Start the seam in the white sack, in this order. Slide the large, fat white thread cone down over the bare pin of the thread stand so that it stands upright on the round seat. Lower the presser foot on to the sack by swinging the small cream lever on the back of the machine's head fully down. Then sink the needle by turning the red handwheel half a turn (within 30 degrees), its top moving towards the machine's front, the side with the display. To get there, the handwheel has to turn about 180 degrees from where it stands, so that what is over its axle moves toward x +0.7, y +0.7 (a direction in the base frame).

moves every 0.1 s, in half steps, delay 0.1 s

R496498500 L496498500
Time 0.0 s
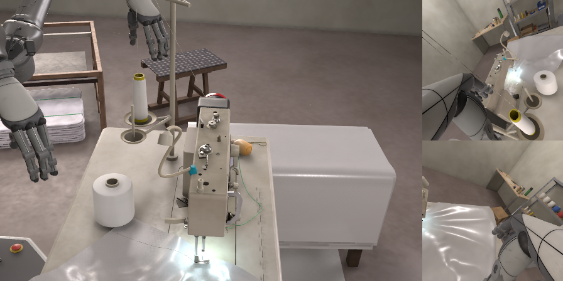C533 R425641443500600500568500426103t509490633i525612635m507613635r489613631e328611431 L460643582500600500433500574104t509510633i525388635m506387635r489387631e384603662

R498498506502500498500
R503498514504498498500
R507500524506496496500
R512500533510496493500
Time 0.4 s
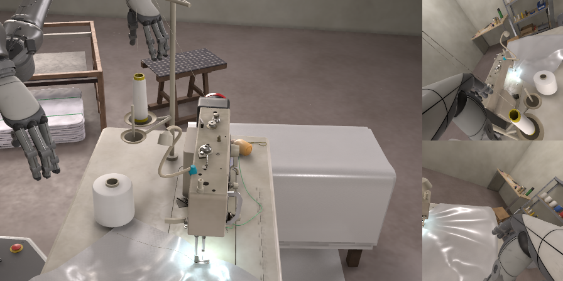C533 R426641445501600502568500427103t509490633i525612635m507613635r489613631e329611431 L460643582500600500433500574104t509510633i525388635m506387635r489387631e384603662

R518502545514494491500
R523504553517492489500
R523506555519492487500
R523508557521490487500
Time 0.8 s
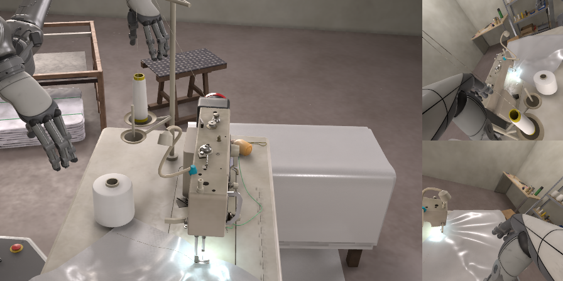C533 R431642456508599513572503431103t509490633i525612635m507613635r489613631e332614432 L460643582500600500433500574104t509510633i525388635m506387635r489387631e384603662

R523510557521490487500
R523512557521490487500
R521514557521490487500
R519516555523490487500
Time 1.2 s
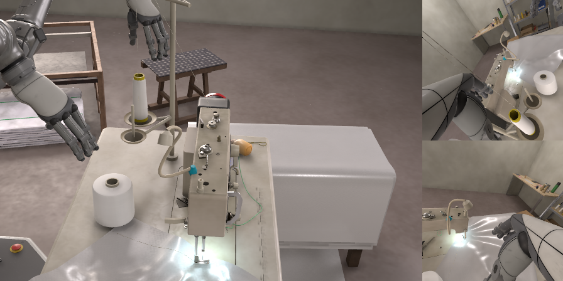C533 R437644470515595529577507437103t509490633i525612635m507613635r489613631e335620431 L460643582500600500433500574104t509510633i525388635m506387635r489387631e384603662

R519516551523490485500
R517518549523490485500
R513518547521490487500
R513520547521490487500
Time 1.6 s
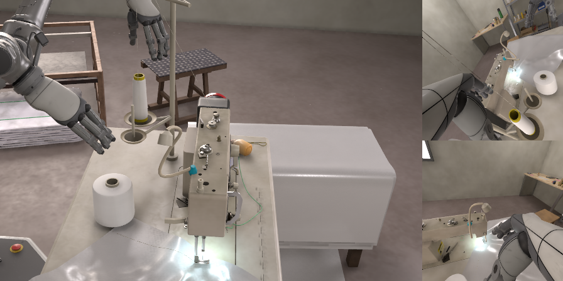C533 R442648482522586546583509445103t509490633i525612635m507613635r489613631e338629430 L460643582500600500433500574104t509510633i525388635m506387635r489387631e384603662

R513524547523490485500
R509526546523490485500
R506530544523490487500
R508532544523490487500
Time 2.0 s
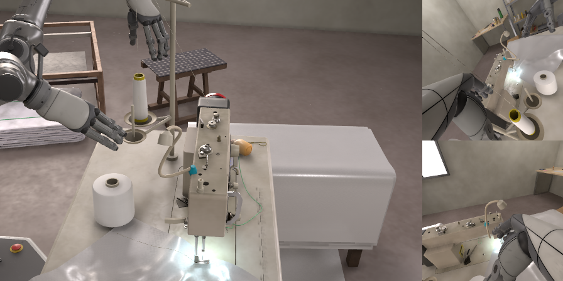C533 R445653493526575561588508453103t509490633i525612635m507613635r489613631e340640429 L460643582500600500433500574104t509510633i525388635m506387635r489387631e384603662

R508534540521490487500
R506538536521492487500
R504542532523492487500
R504548534523490485500
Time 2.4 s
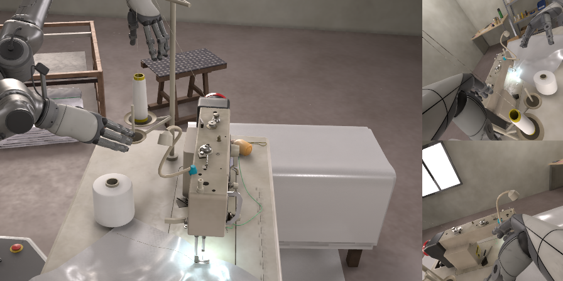C533 R448661502528562574591507460103t509490633i525612635m506613635r489613631e342655428 L460643582500600500433500574104t509510633i525388635m506387635r489387631e384603662

R502552534521490485500
R500558532521490487500
R497564526519492489500
R495570520517494489500
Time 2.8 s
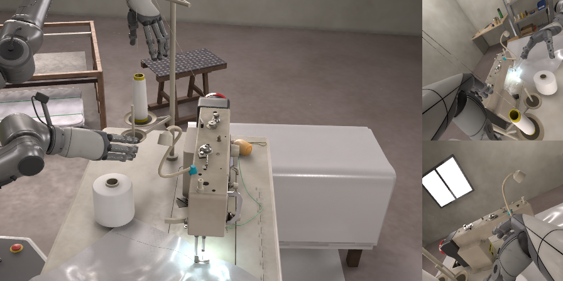C533 R449671509527548584594503467103t509490633i525612635m506613635r489613631e341674430 L460643582500600500433500574104t509510633i525388635m506387635r489387631e384603662

R495570514516494491500
R494570508512494493500
R494562502508496496500
R492552498
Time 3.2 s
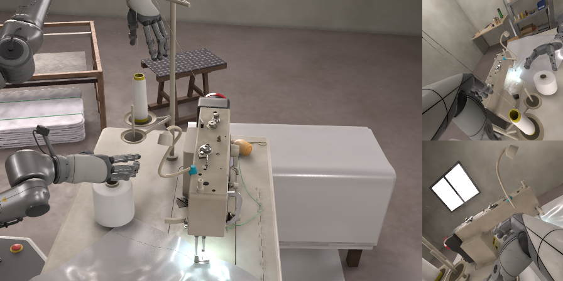C533 R448688512525536590596500473103t509490633i525612635m506613635r489613631e338694435 L460643582500600500433500574104t509510633i525388635m506387635r489387631e384603662

R492540496502500498500
R492528496
R494514498
R496504498
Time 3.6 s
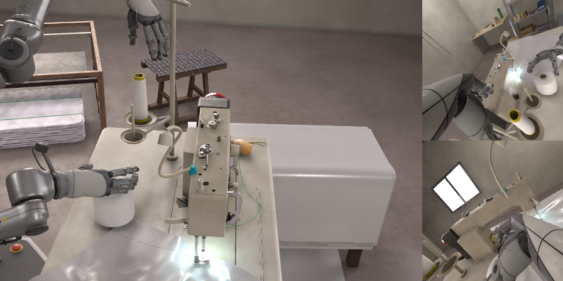C533 R447696512525534590596500473103t509490633i525612635m506613635r489613631e334702438 L460643582500600500433500574104t509510633i525388635m506387635r489387631e384603662

hold
R498498500
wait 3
R494496500
R494494500
